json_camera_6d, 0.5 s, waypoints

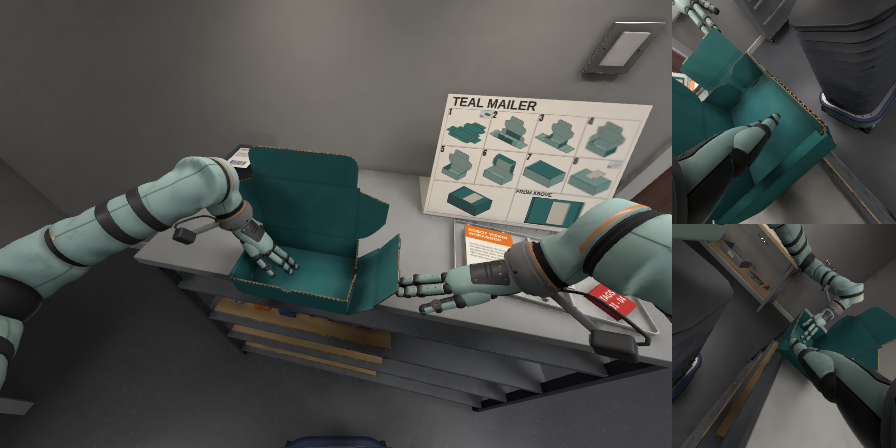R 180 133 352, 2 71 71, -95 -21 24, 24, tips 47 87 62, 23 121 81, 3 127 88. L -178 83 490, -35 62 71, -93 -34 -17, 25, tips 47 -87 63, 22 -121 81, 4 -129 85. Base. Head 0 31. Camera 1270, 0 -70 -71
{"right": {"position": [0.180, 0.133, 0.352], "rotation": [-0.319, 0.676, -0.664, -0.947, -0.212, 0.240], "gripper": 0.024, "thumb": [0.047, 0.087, 0.062], "index": [0.023, 0.121, 0.081], "middle": [0.003, 0.127, 0.088]}, "left": {"position": [-0.178, 0.083, 0.490], "rotation": [-0.136, 0.713, -0.688, -0.927, -0.336, -0.166], "gripper": 0.025, "thumb": [0.047, -0.087, 0.063], "index": [0.022, -0.121, 0.081], "middle": [0.004, -0.129, 0.085]}, "base": [0.000, 0.000, 0.000], "head": [-0.001, 0.549]}

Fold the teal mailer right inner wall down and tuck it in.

{"right": {"position": [0.159, 0.112, 0.352], "rotation": [-0.303, 0.677, -0.671, -0.952, -0.178, 0.250], "gripper": 0.025, "thumb": [0.047, 0.087, 0.062], "index": [0.023, 0.120, 0.081], "middle": [0.003, 0.128, 0.086]}, "left": {"position": [-0.182, 0.088, 0.496], "rotation": [-0.135, 0.706, -0.696, -0.905, -0.374, -0.203], "gripper": 0.010, "thumb": [0.047, -0.087, 0.063], "index": [0.022, -0.120, 0.081], "middle": [0.004, -0.110, 0.101]}, "base": [0.000, 0.000, 0.000], "head": [-0.003, 0.549]}
